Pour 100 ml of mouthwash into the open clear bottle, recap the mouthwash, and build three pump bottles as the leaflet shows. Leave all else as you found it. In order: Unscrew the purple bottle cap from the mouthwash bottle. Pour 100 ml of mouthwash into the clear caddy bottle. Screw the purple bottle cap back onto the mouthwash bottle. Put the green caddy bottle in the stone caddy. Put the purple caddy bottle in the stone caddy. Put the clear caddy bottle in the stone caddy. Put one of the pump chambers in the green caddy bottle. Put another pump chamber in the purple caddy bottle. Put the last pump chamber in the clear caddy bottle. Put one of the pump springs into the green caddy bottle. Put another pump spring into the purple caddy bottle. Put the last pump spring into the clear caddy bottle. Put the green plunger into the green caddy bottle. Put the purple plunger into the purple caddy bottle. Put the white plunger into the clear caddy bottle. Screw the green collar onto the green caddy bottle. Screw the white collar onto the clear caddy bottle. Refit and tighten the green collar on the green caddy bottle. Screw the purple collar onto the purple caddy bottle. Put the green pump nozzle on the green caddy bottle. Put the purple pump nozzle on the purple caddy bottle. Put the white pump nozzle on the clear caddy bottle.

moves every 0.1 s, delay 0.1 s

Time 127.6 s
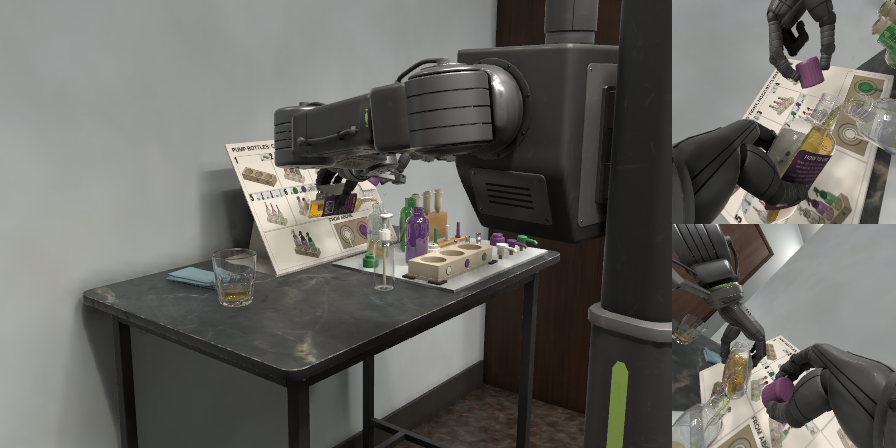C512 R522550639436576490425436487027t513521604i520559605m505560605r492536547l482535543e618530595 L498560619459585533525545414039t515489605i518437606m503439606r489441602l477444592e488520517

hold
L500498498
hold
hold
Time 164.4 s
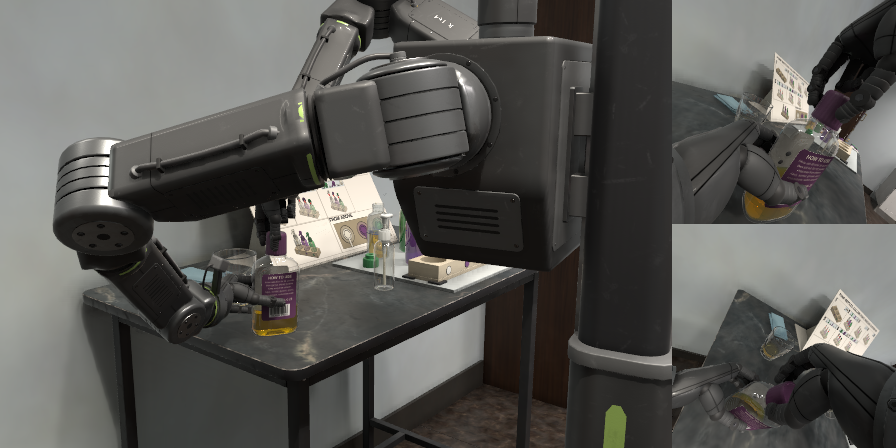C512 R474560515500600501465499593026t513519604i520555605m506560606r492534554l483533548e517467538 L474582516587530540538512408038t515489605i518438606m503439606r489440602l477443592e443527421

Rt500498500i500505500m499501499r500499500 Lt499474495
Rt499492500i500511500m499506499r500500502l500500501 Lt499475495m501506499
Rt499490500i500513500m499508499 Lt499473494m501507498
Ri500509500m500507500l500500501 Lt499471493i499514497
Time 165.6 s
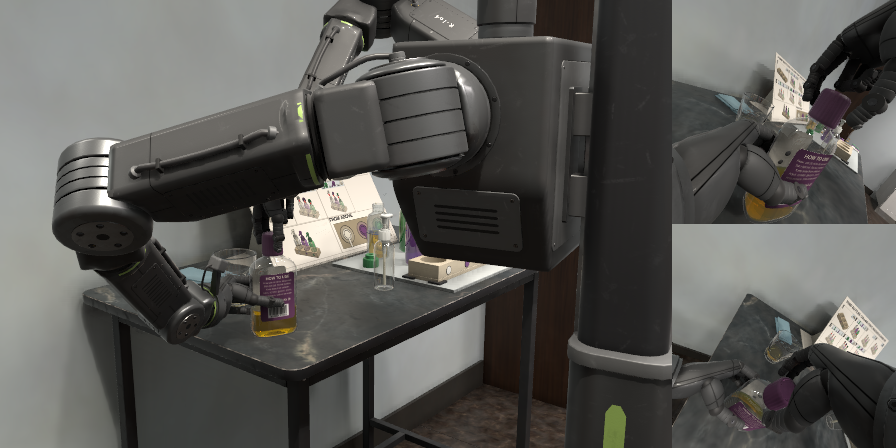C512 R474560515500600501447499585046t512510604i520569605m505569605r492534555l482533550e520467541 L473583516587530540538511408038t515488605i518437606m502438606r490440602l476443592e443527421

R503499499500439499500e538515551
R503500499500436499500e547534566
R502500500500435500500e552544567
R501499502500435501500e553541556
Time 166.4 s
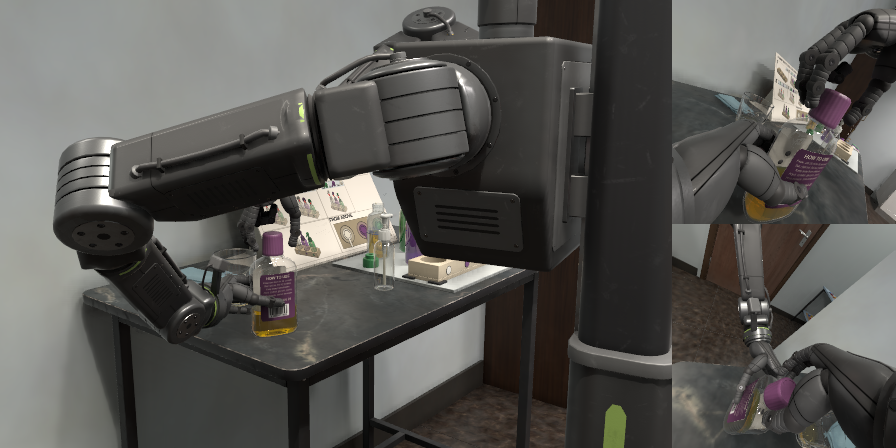C512 R475560515503600503407504463046t512510604i520569605m505569605r492534555l482533550e544482569 L473583516587530540538511408038t515488605i518437606m502438606r490440602l476443592e443527421

R497498500498448502500
R497498500498447501500 Ll502502499
R499498499498444500500
R500498499498439500500e481543502
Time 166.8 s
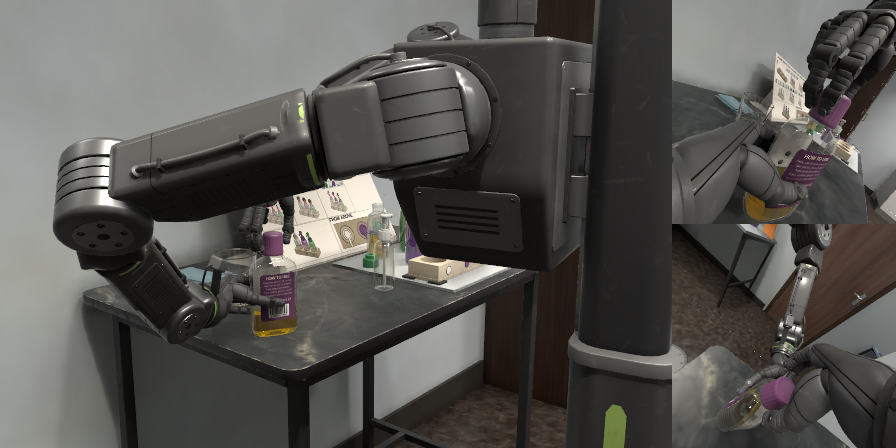C512 R474560516501600503443503418046t512510604i520569605m505569605r492534555l482533550e545491572 L473583516587530540538511408038t515488605i518437606m502439606r490440602l477443591e443527421

R501498498498436499500 Ll501501500
R501499497498434499500
R501499497498443499500e463517483
R501499498498462500500
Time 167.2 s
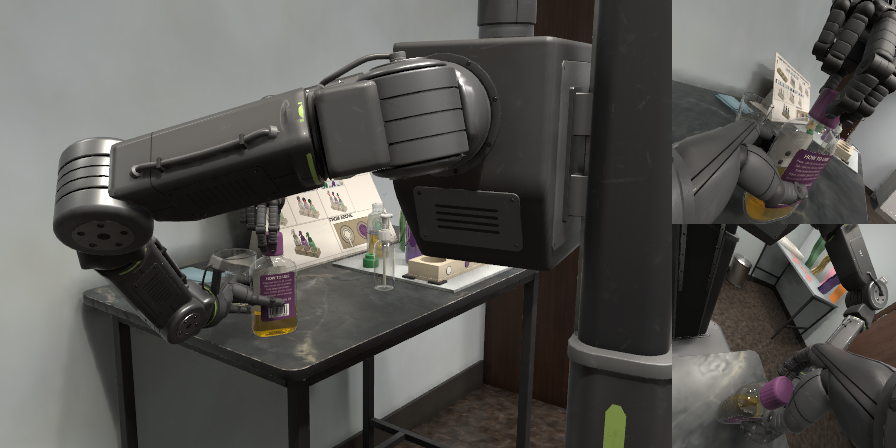C512 R474560515500600502509502400046t512510604i520569605m505569605r492534555l482533550e535501569 L473583516587530540538511408038t515488605i518437606m502438606r490440602l477443592e443527421

hold
R501499499500493500500
hold
hold
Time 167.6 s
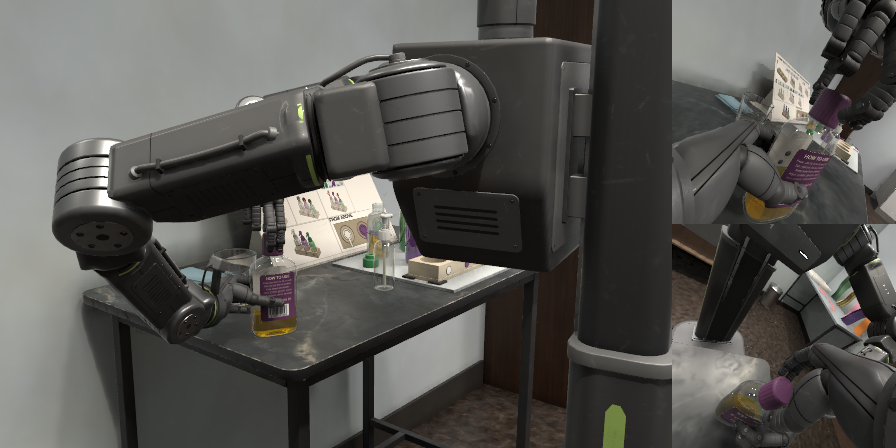C512 R474559515500600500525500403046t512510604i520569605m505569605r492534555l482533550e531501567 L473583516587530540538511408038t515488605i518437606m502438606r490440602l477443592e443527421

Rt500503500i500498500m500498500
R500500500t500506500i500492500m500492500
Ri500495500m500495500
Rt500505500i500495500m500495500 Lt499467491i499517496l500501500
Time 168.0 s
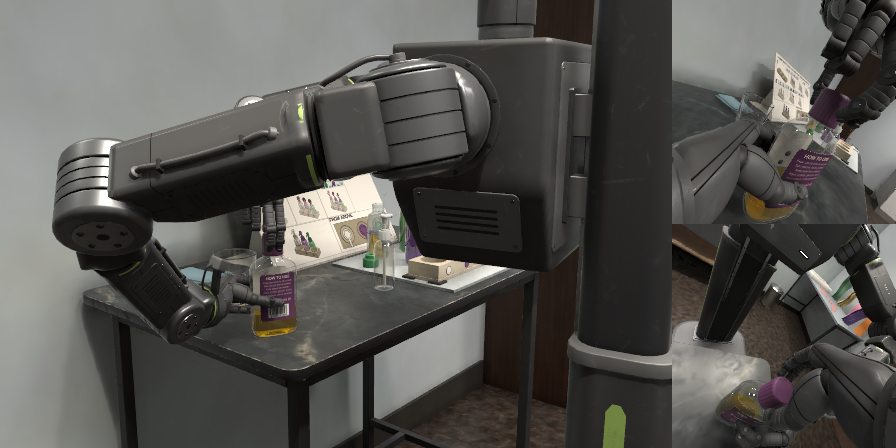C512 R474560515500600501526501403036t512514604i520563606m505563605r492534555l482533550e531501567 L473583516587530540538511408038t515488605i518437606m502438606r490440602l477443592e443527421

Rt500504500i500495500m500496500
Rt500504500i500496500m500496500
R501499499500505500500t501505499i500497499m500498499
R501499499500512500500t502522494i499490497m500491497r500500498l500500498 Lt499468492i500516497m501509498r500503500
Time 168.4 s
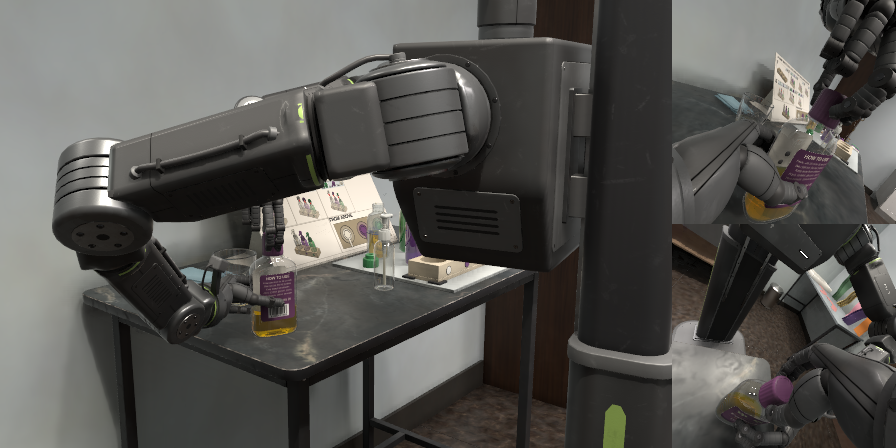C512 R474560515500600501525501403030t512517605i520560605m505559605r492534555l482533550e531501567 L473583516587530540538511408038t515488605i518437606m502438606r490440602l477443592e443527421

R501499499500520500500t504538484i498482494m499484493
R501499499500524500500t505541480i497479492m499482492r500500498l501500498
R501499500500519500500t506539481i497478492m499482492r500500498l501500498 Lt500471493i499514497m501508498
R501499500500512501500t507533486i498481494m500484493r500500498 Lt499473494i499513497m500507498
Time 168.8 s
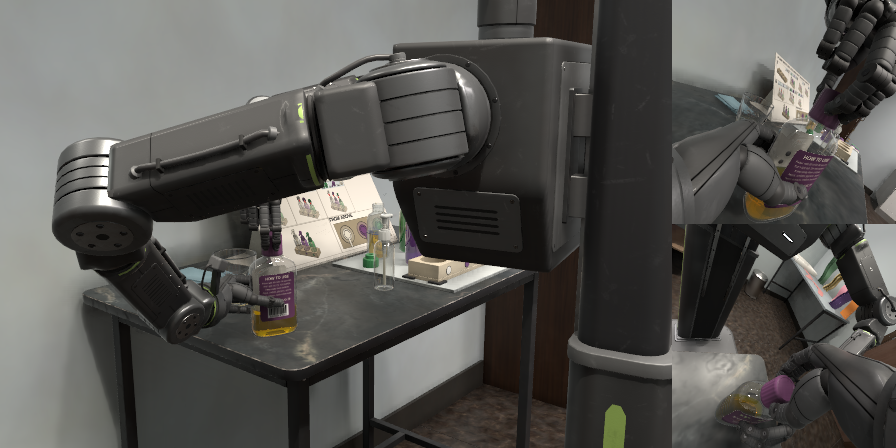C512 R474560515500600501503501400024t508521604i520559605m504557604r492534553l483533548e536501569 L473582516587530540538511408038t515489605i518437606m503438606r490439603l477442592e443527421

R500499499t509526491i499485496m501487496r500500498l500500498 Lt499476495i499512498
R500499499t509518495i498490498m501491498r500500498l500500498 Li499511498
Rt509514497i497493499m500494499r500500498
R501499499500500500500t509510498i498494499m500495499r500500498l500500498 Lt500474495i500513497
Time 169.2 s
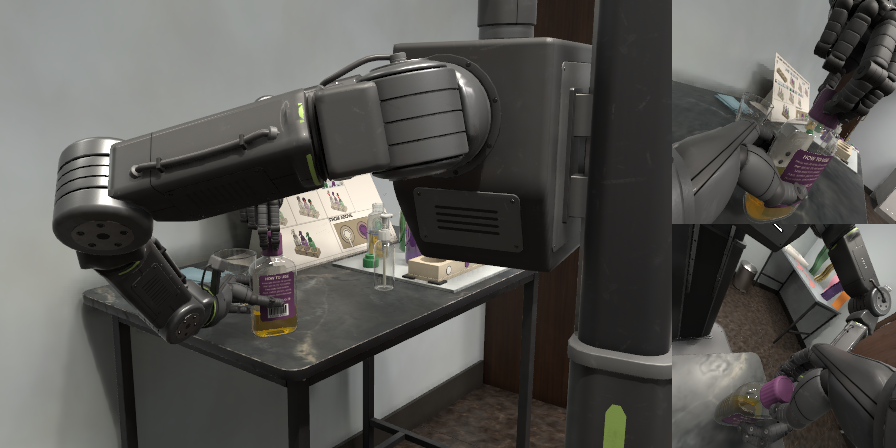C512 R474559515500600501498501400026t509520604i520558605m505558605r492534550l483533545e537501570 L473583516587530540538511408039t515489605i518437606m503438606r490439603l477442592e443527421

Rt504506499i500497499m500498499r500500499l500500499 Lt500472494i500514497m501508498
Rt499501500i501500500m500500499r500500501l500500501 Lt500471493r500504499l500502500
Rt498500500i501501500m500501500 Li499514497
Rt499500500i500501500m500502500
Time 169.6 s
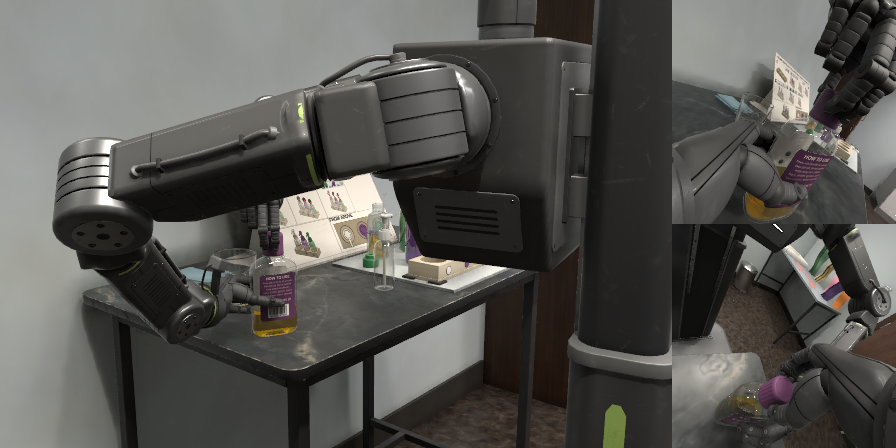C512 R474559515500600501499501400029t509517604i521559605m505558605r492534550l482533545e537501570 L473583516587530540538511408039t515489605i518437606m503438606r489440602l477443592e443527421

Rt500499499i500502499m500503500 Lt501467491i499516496m500509497
Rt500498499i500503500m500503500 Lt501465490i499517496m500510497l500502499
Rt502492499i500508500m500508500r500500502l500500501 Lt501466491
Rt504490500i499508500m500508500l500500502 Lt501467491i500516496m500509497
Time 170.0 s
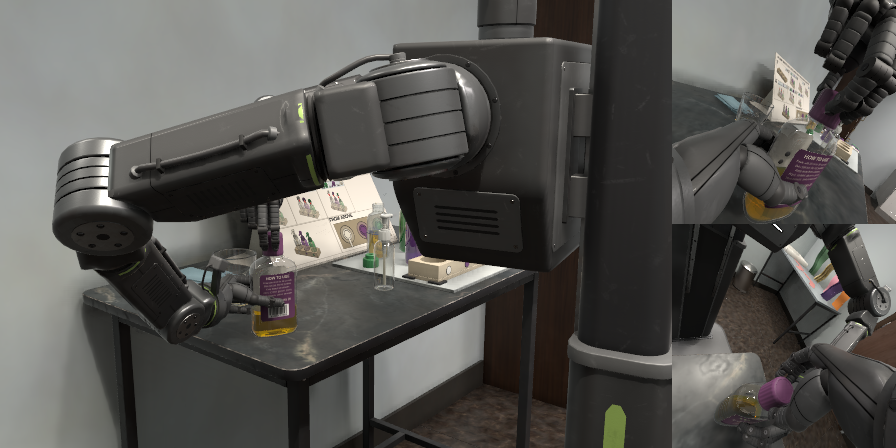C512 R474559515500600501498501400036t509514604i521563605m505562605r492534551l482533546e537501570 L473583516587530540538511408038t515488605i517437606m503438606r489440602l477443591e443527421

Rt504494500l500500502 Lt500469492
Rt502499501r500500502l500500502 Lt500470493i500515497m501508498
Lt500471493
Rl500500502 Li500514497
